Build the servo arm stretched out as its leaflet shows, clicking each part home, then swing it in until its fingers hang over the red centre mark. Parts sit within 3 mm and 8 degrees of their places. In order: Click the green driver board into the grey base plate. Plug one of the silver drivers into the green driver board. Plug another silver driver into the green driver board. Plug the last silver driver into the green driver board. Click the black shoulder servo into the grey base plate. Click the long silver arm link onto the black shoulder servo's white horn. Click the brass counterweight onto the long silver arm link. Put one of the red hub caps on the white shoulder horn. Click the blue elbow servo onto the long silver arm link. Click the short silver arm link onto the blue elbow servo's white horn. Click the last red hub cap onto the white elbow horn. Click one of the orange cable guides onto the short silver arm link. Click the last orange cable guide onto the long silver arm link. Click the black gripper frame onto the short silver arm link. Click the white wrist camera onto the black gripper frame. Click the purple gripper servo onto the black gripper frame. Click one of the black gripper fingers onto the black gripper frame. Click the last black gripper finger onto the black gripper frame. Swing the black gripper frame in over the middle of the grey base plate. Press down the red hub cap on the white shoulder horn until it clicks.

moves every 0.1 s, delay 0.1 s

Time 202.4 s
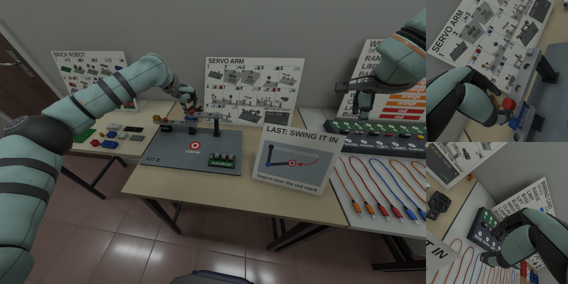C547 R593558329527595488544499590032t513517605i518561605m503562606e615510252 L473577375501600503440503420018t513482604i513439605m505464562e410546301 E509532

L500476499
L500483498
L500491498
L499496499
hold
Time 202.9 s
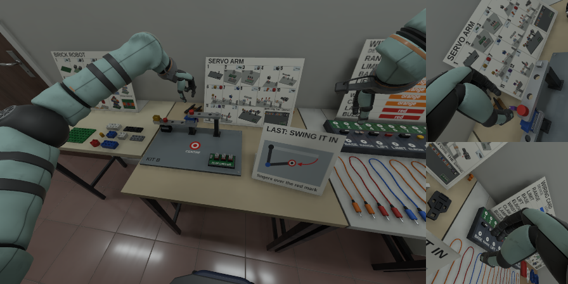C547 R593558329527595488544499590032t513517605i518561605m503562606e615510252 L473567375501600503440503420018t513482604i513439605m505463562e411542301 E509532

hold
B500499501
B503494509
B507486523
B512477539
